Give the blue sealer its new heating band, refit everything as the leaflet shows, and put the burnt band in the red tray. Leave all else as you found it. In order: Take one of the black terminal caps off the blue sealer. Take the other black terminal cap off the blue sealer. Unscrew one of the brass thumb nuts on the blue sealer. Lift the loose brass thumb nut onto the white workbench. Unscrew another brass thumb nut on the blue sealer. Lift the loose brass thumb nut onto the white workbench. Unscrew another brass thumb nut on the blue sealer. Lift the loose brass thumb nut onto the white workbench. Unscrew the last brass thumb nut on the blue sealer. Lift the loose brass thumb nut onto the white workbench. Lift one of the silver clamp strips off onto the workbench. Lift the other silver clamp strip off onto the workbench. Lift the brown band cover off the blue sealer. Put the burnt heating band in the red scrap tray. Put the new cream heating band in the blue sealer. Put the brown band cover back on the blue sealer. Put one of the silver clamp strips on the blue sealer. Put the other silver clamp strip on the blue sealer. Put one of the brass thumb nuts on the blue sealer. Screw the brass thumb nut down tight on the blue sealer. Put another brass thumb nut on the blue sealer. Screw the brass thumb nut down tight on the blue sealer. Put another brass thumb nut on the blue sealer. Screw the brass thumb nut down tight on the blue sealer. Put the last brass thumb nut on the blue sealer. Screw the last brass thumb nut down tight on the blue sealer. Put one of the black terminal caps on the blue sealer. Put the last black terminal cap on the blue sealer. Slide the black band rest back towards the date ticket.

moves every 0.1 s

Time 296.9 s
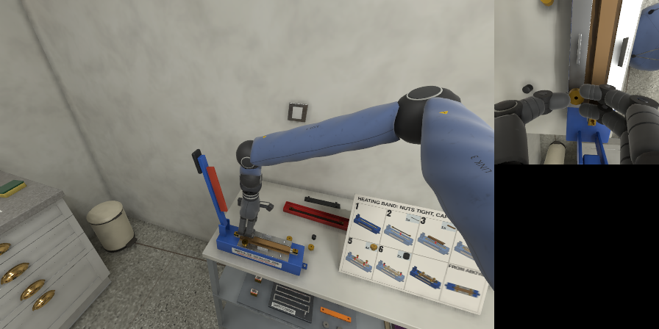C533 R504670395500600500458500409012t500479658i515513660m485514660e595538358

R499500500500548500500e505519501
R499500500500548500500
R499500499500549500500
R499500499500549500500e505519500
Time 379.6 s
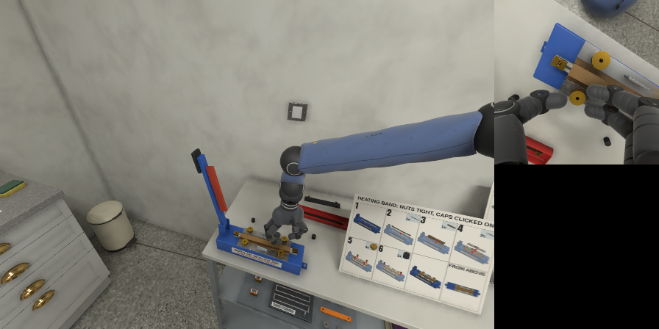C533 R536670383500600501402500481025t500475659i515523660m485523660e626539345

R498498499499454500500e495488501
R499499499499454500500
R499498500500453500500
R499498500500454500500e495486500
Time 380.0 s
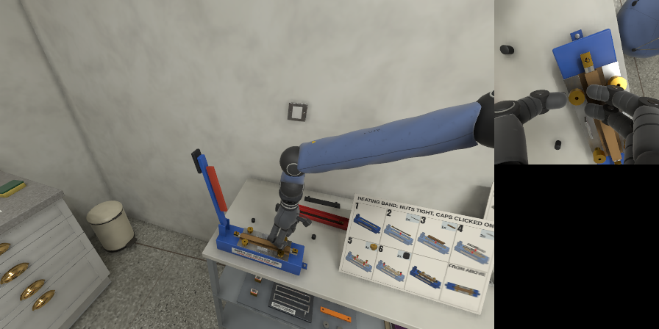C533 R536669383500600500440500420025t500475659i515523660m485523660e624534345

R499498499500454500500
R499499499500454500500
R499499499500454500500e493488501
R499499499500453500500
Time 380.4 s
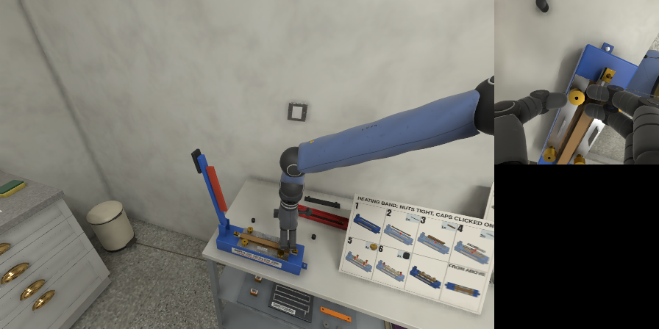C533 R536670383500600500507500400025t500475659i515523660m485523660e620527345

R499498499500452500500
R499498499500451500500e491486500
R499499499500451500500
R499498500500451500500
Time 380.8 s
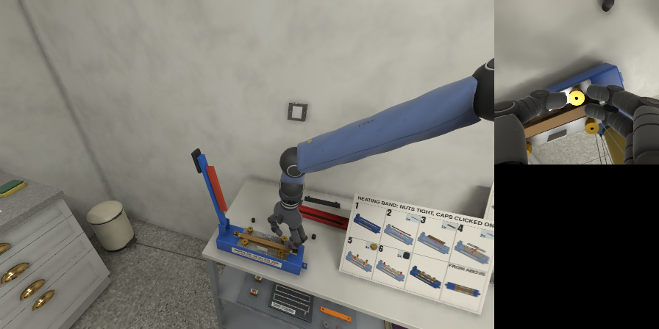C533 R536669383500600500574500432025t500475659i515523660m485523660e616520346

R499498500500452500500e488486501
R500498499500452500500
R499499498500451500500
R499499499500451500500e487486500
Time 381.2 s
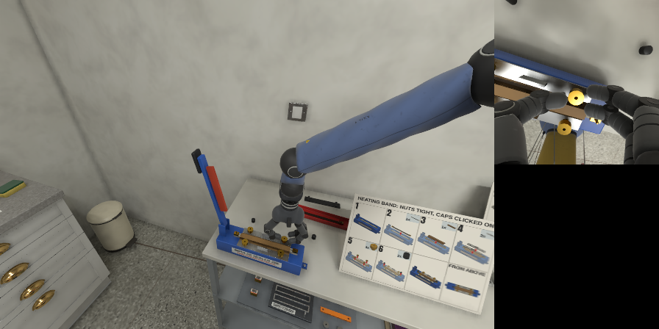C533 R537670383500600500600500501025t500475659i515523660m485523660e611513346

R499499500500451500500
R499498500500452500500
R499498499500452500500e486486500
R499498499500452500500
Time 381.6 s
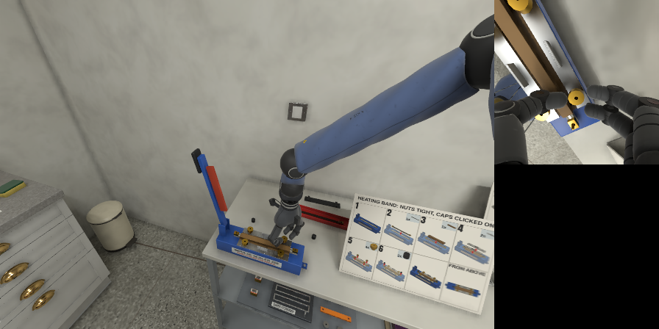C533 R537669383500600500572500569025t500475659i515523660m485523660e604506345

R499498500500467500500
R499499499500487500500
hold
hold
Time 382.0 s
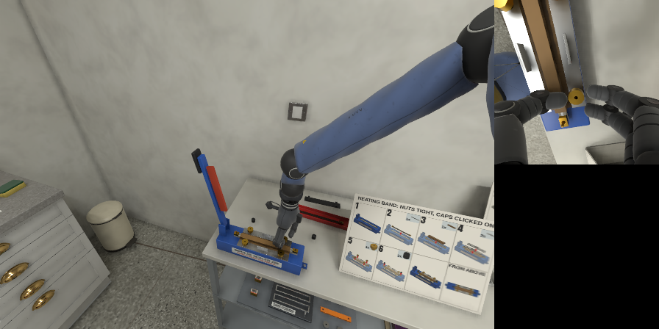C533 R537669383500600500556500583025t500475659i515523660m485523660e601503345

Rt500503500i500498500m500498500
Rt500506500i500495500m500495500
Rm500495500
Rt500504500i500495500m500495500
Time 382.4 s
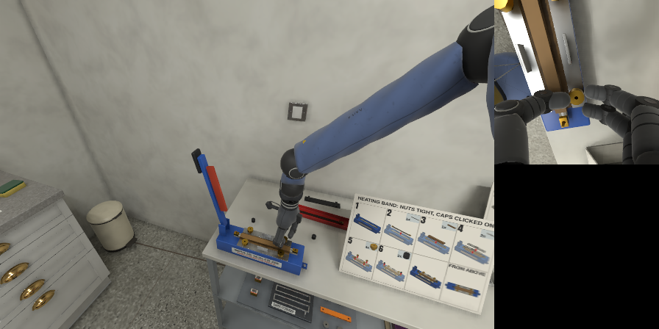C533 R536669383500600500556500583017t500480659i515519660m485519660e601503345

Rt500498500i500495500m500495500
Ri500495500m500495500
Ri500495500m500495500
Ri500495500m500494500
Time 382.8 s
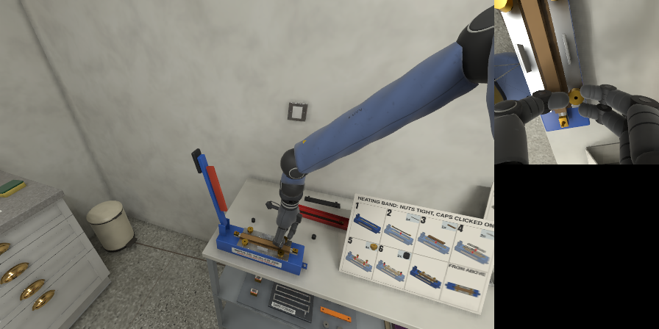C533 R537669383500600500556500583013t500478659i515514660m485513661e601503345

Ri500495500m500498500
Rt500503499i500499499m500499499
Rt500505498i500498498m500497498
Rt500507497i500496497m500495497
R499499499i500495497
R499499499500514500500m500494496
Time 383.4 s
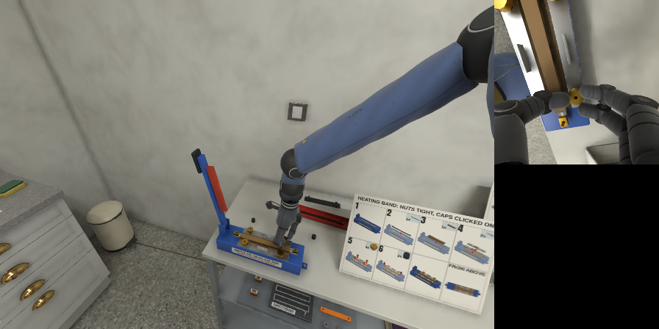C533 R537669383500600500556500583011t500479659i515513661m485513661e601503345

R499499499500534500500t500507497
R499499499501545500500i500494497e513516502
R499499499501548500500m500493496
R499499499500548500500
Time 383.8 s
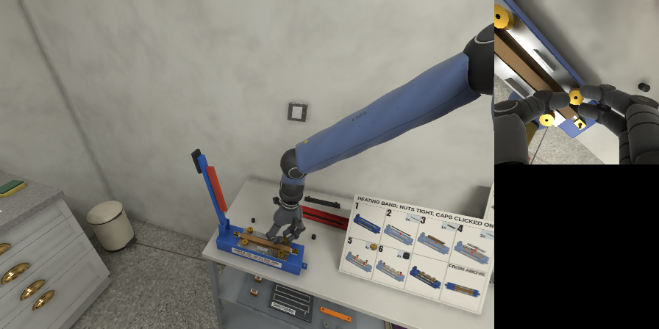C533 R537670383500600500594500534011t500479659i515513661m485513661e607509346

R499499499500548500500i500494496e513518501
R498499500500547500500
R498499500500547500500
R499499500500548500500e510517501
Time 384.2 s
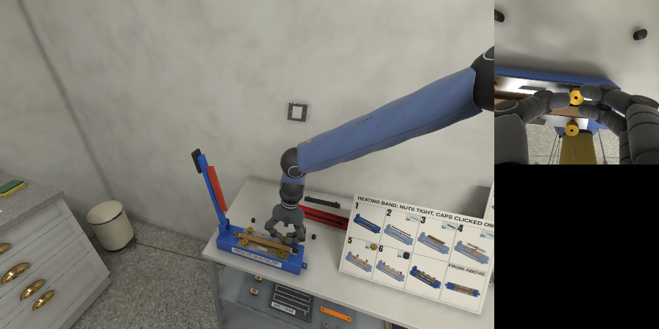C533 R537669383500600500593500462011t500480659i515513661m485513661e614516346

R499499500500548499500
R499499500501547499500
R499499500501547500500e510517500
R499499500500548500500
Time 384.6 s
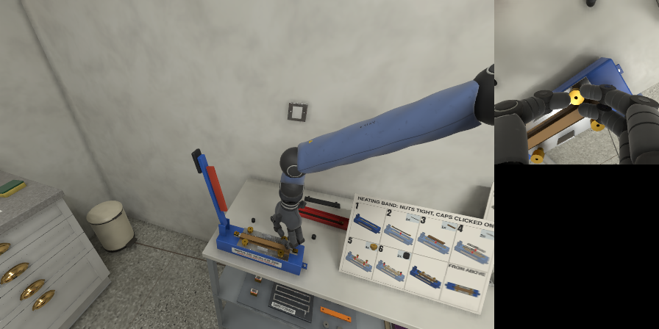C533 R537669383500600500543500410011t500480659i515514661m485513661e618523346

R499499500500548500500
R499499500500548500500e508516500
R499499500500548500500
R499499500501548500500
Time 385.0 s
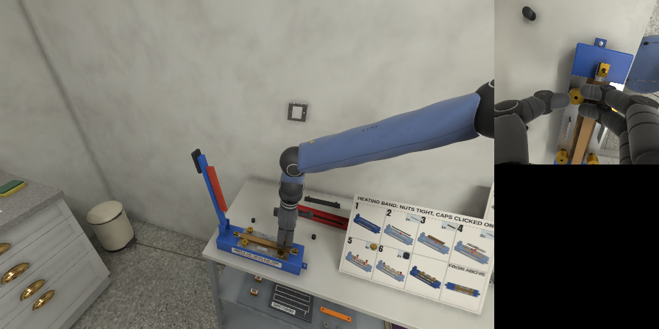C533 R536669383500600500471500404011t500480659i515514661m485514661e622529345

R500499500501547500500e508515499
R500499500500547500500
R500500500500548500500e507514499
R500500500500548500500
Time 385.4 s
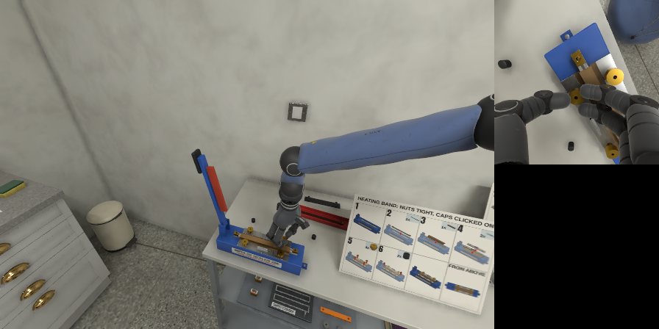C533 R536669383500600500414500449011t500480659i515514660m485514661e625535345

R500500500500548500500
R500500499500547500500e506515499
R500500499500548500500
R500500499500548500500
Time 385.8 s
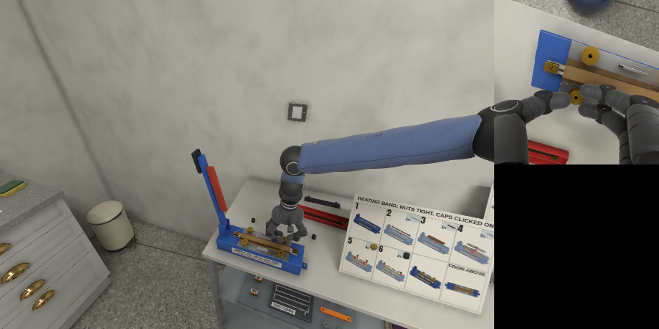C533 R536670383500600500402500521011t500480659i515514660m485514661e627542344

R500499499500547500500e504513499
R500500499500547500500
R500500499500548500500
R500500498500548500500e503513499
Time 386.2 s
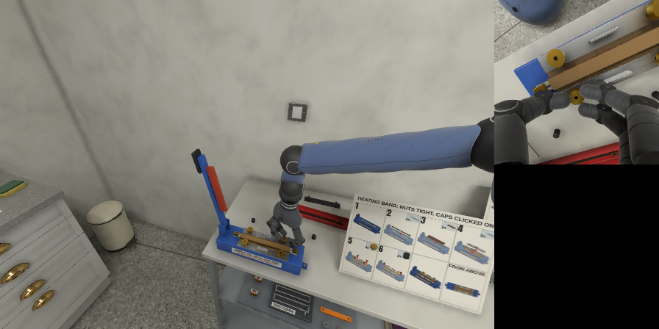C533 R536670383500600500441500581011t500480659i515514660m485514661e630548344

R500500498500546500500
R499500498500530500500
R499499498500511500500
hold
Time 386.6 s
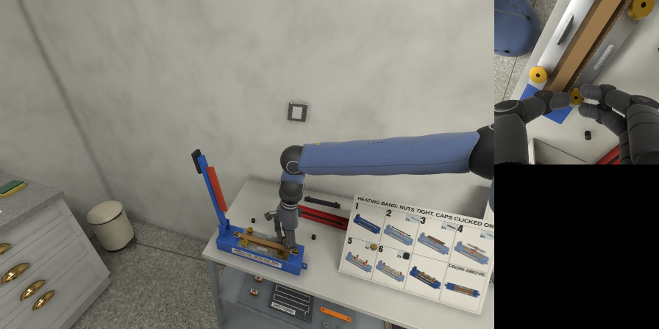C533 R536670383500600500484500599011t500480659i515514660m485514661e630551344

hold
Rt500504498i500496499m500495498e499494500
R499499498500497500500t500501500i500499500m500499500e496488501
R499499498500491499500t500499500i500501500m500501500e495484502
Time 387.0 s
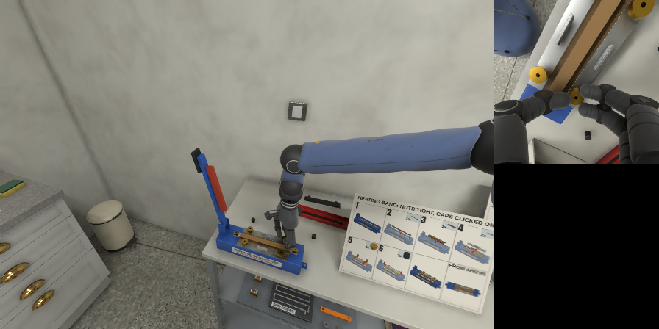C533 R536669383500600500483500598011t500480659i515514661m485514661e629547344

R499500498500484499500t500497500i500503500m500503500e495486502
R499500499500471500500t500495500i500504500m500504500
R500499499500458500500t500493500i500508500m500509500e497489500
R500498499500454500500t500497500
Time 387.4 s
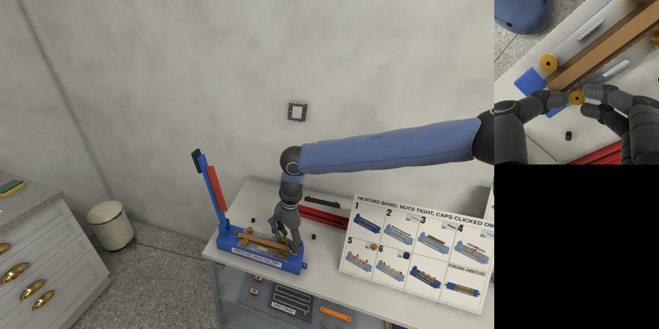C533 R537670383500600500443500582020t500475659i515518661m485518661e627541344

R499498500500454500500i500505499m500506499
R498499499500454500500t500502500m500502499e495489501
R498498499500456500500e496492501
R499498500500457500500
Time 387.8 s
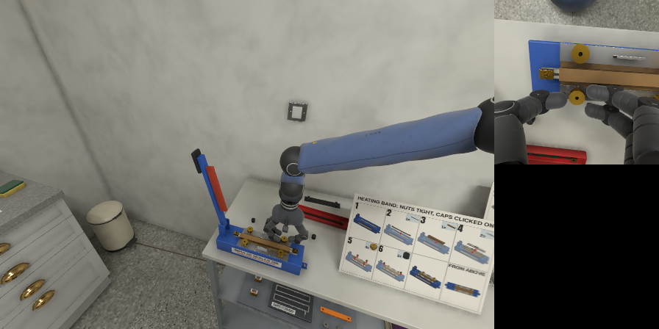C533 R536670383500600500403500525025t500475659i515523660m485523660e625537345

R500499500500456500500
R499499499500455499500
R499499499500454499500
R499498500500454500500
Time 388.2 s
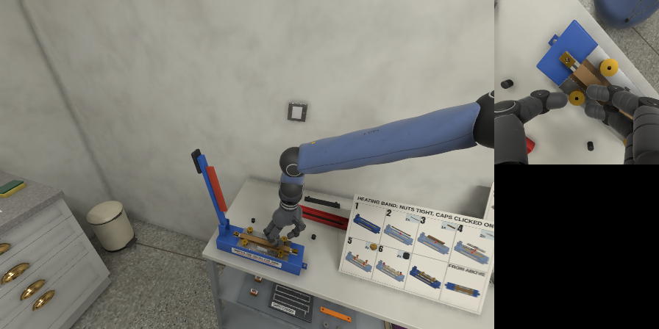C533 R536670383500600500410500457025t500476659i515523660m485523660e623533345

R499498499500453500500e494487500
R499499499500453500500
R499498499500452499500
R499498499500452499500e491486501
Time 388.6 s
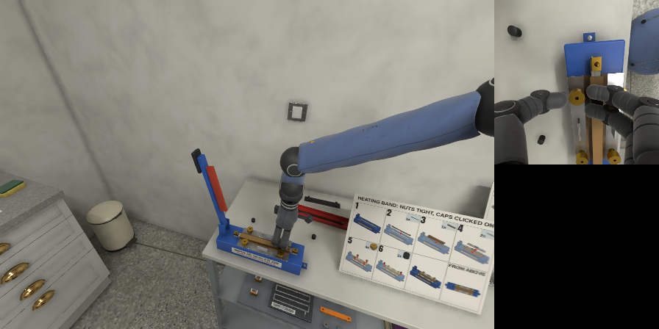C533 R536670383500600500462500407025t500476659i515523660m485523660e620527345

R499498500500452500500
R499499499499452500500e491486501
R499499499500452500500
R499498500500452500500
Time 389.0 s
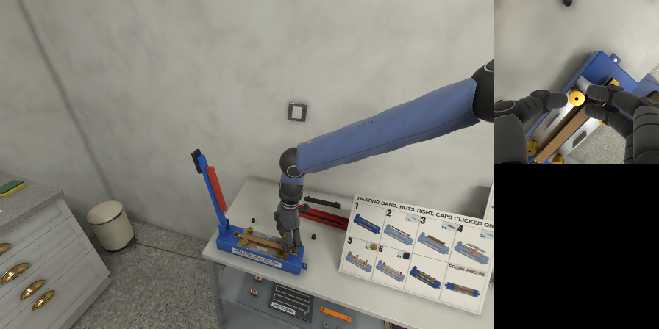C533 R536670383500600500535500406025t500476659i515523660m485523660e616520346

R499499499500452500500e489486500
R499498499500452500500
R499498499500451499500
R499498499500451500500e486487501
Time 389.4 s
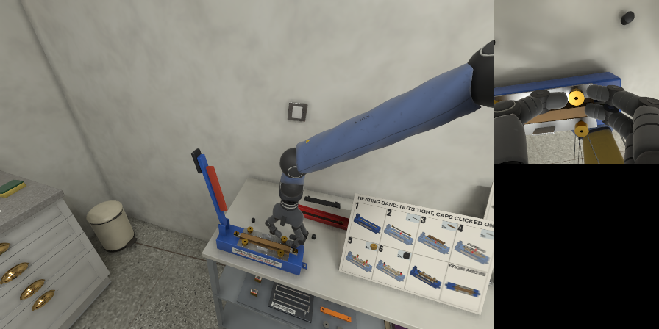C533 R537669383500600500590500456025t500476659i515523660m485523660e610513346

R499499499500451500500
R500498500500452500500
R499499499500452500500e485487500
R499499499500452500500
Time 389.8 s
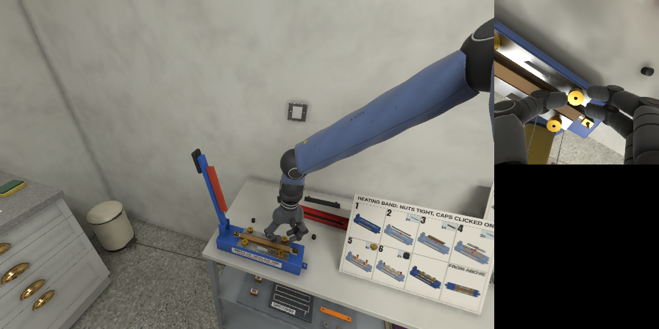C533 R536670383500600500596500529025t500476659i515523660m485523660e603505346

R499498500500452500500
R499498500500453499500
R499498500500467499500e486492501
R499499499500487500500
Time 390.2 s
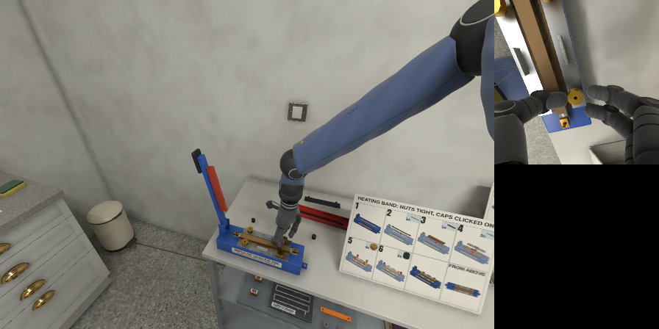C533 R537670383500600500558499581025t500476659i515523660m485523660e597500345

hold
hold
R499498499500500500500t500502500i500499500m500498500
Rt500505500i500495500m500495500
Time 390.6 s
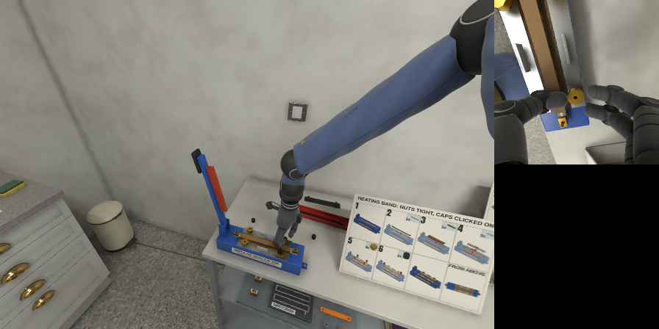C533 R537670383500600500556500583025t500476659i515523660m485523660e597500345

Rt500505500
R499499499t500504500i500495500m500495500
Rt500498500i500495500m500495500
Ri500495500m500495500
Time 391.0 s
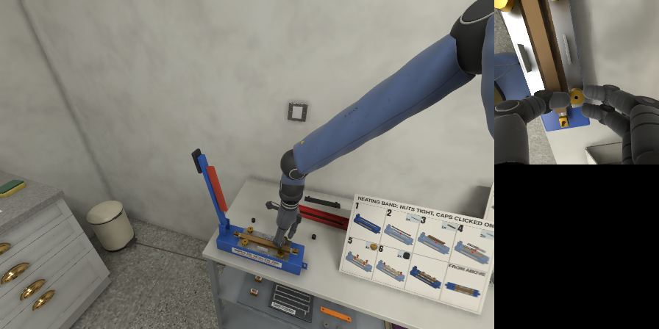C533 R537669383500600500556500583015t500479659i515517660m485517660e597499345

Ri500495500m500495500
Ri500495500m500495500
Ri500495500m500495500
Ri500501500m500498500
Rt500504499i500499499m500499499
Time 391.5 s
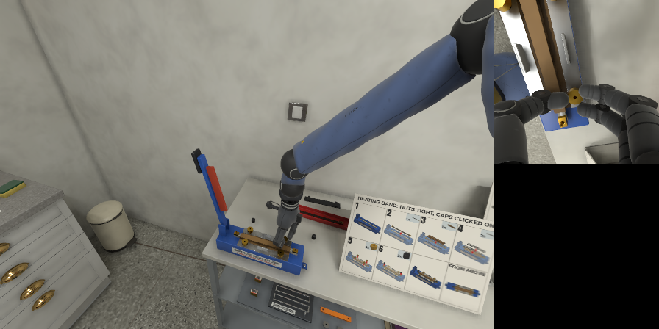C533 R537670383500600500556500583012t500478659i515513660m485512661e597499345

Rt500506498i500497498m500497498
Rt500508496i500495497m500495496
Rt500507497m500495497
R499499499500501500500
R499499499500515500500
R499499499500536500500i500494497e512513502
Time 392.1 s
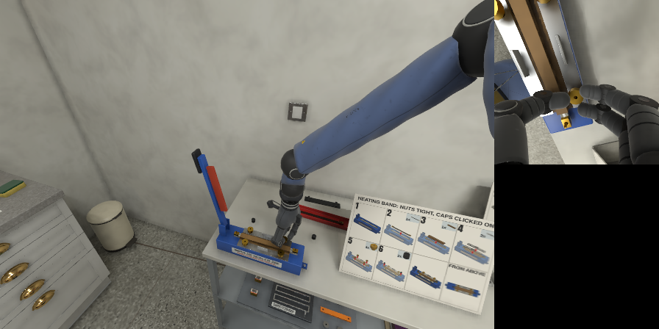C533 R537669383500600500564500577011t500479659i515513660m485512661e599500345

R498499499500546500500t500507496m500494496e521520502
R498499499500548500500e532532502
R498499499501548500500
R498499500501548500500
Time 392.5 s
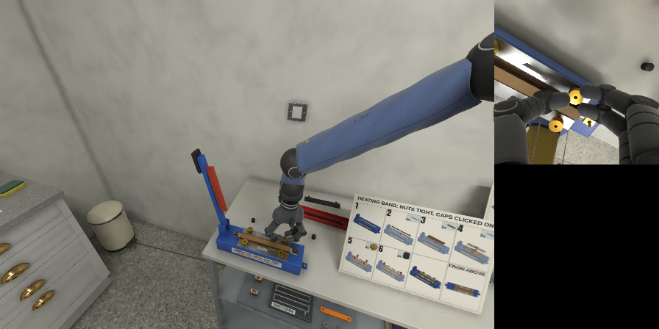C533 R536670383500600500600500506011t500479659i515513660m485513661e609511346

R498499500500547500500
R498499500500548500500e513519501
R498499500500548500500
R498499500500547500500e511517500
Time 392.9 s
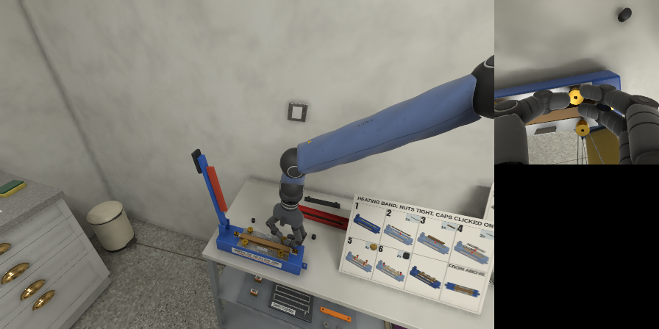C533 R537670383500600500578500437011t500479659i515513660m485513661e615519346

R499499500501547500500
R499499500501547500500
R499499501500547500500e510516500
R499499501500548500500
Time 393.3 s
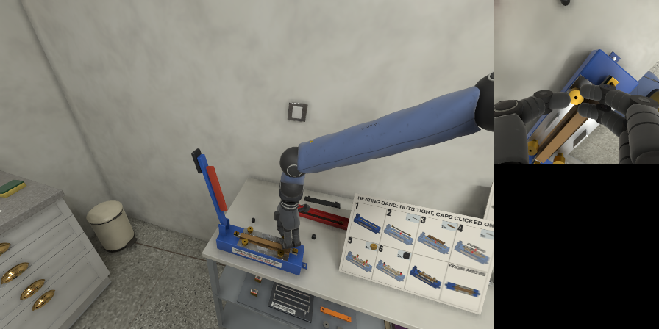C533 R536669383500600500515500401011t500480659i515514660m485513661e619525346

R499499501500548500500e508516500
R500499500500548500500
R500500500501547500500
R500500500501547500500e508515499
